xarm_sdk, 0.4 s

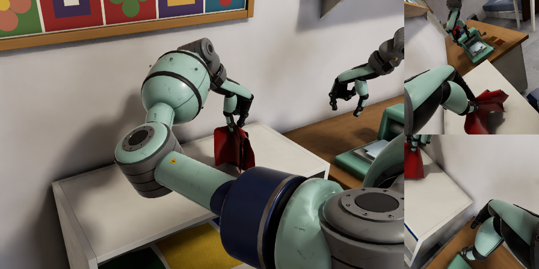R 529 -332 129, -1 0 -100, 96 29 -1, 28, tips 15 17 124, 15 76 126, 6 44 74, -10 41 66. L 595 -18 129, -1 0 -100, 2 100 0, 0, tips 15 -38 125, 16 -52 126, 6 -45 63, -10 -43 55. Camera -82 498 566, 75 -46 -48, -52 -85 0
right.set_servo_cartesian([528.6, -332.3, 129.2, -179.5, 0.0, 106.6])
right.set_gripper_position(248)
right.move_thumb(14.7, 17.1, 124.2)
right.move_index(14.7, 76.4, 125.5)
right.move_middle(6.2, 43.7, 74.1)
right.move_ring(-9.9, 40.6, 65.6)
left.set_servo_cartesian([594.8, -18.4, 128.9, 179.8, -0.6, 178.6])
left.set_gripper_position(0)
left.move_thumb(14.9, -37.6, 125.0)
left.move_index(16.4, -52.2, 125.8)
left.move_middle(6.3, -44.9, 62.8)
left.move_ring(-10.1, -43.0, 55.4)

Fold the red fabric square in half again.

right.set_servo_cartesian([528.7, -332.1, 128.9, -179.5, 0.0, 106.6])
right.move_thumb(14.8, 17.1, 124.2)
right.move_index(14.6, 76.2, 125.5)
right.move_middle(6.1, 43.2, 74.2)
right.move_ring(-9.9, 40.2, 65.3)
left.set_servo_cartesian([594.1, -45.0, 116.0, 172.2, -0.3, 178.6])
left.move_thumb(15.8, -50.1, 121.1)
left.move_index(18.3, -39.5, 121.1)
left.move_middle(6.3, -44.7, 63.0)
left.move_ring(-10.1, -42.8, 55.6)
